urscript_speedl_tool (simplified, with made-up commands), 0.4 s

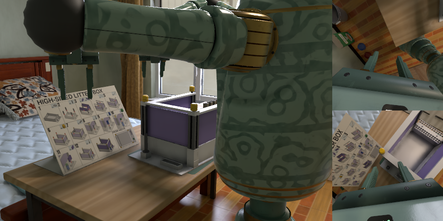R -51 133 1159, -8 87 49, 99 -1 17, 56. L -219 134 731, 0 100 0, 96 0 28, 51. Base. Camera 1265, 0 23 97, 100 0 0

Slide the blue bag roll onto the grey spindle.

right: speedl(in_tool([0.000, 0.000, 0.000, 0.00, 0.00, 0.00]), a=5)
right: rq_move(126)
left: speedl(in_tool([0.000, 0.000, 0.000, 0.00, 0.00, 0.00]), a=5)
left: rq_move(137)
set_base([-0.035, -0.133, 0.007])
